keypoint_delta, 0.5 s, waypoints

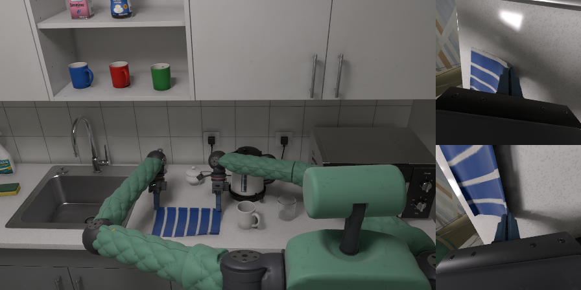R -29 1077 1365, -3 90 -43, 6 43 90, 2. L -302 1077 1381, -2 90 -44, 5 44 90, 2. Camera 2027, -1 49 87, 100 3 0

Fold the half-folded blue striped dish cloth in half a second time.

R500500519501493485504510522 L502499517498510523496494487
